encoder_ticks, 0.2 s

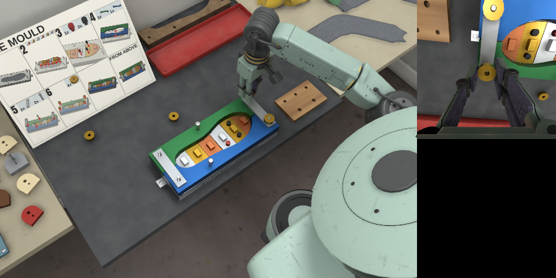R joints 84 102 -71 109 -73 103 -157, 617 -211 109, 0 0 -100, -10 100 0, 27. Torso joints 580. Base. Camera 143 312 1038, 39 -31 -87, -60 -80 2
3006,3204,1235,3283,1219,3225,258,27,580,0,0,2048

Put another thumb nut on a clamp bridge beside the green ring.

3008,3200,1231,3287,1215,3222,258,14,580,0,0,2048
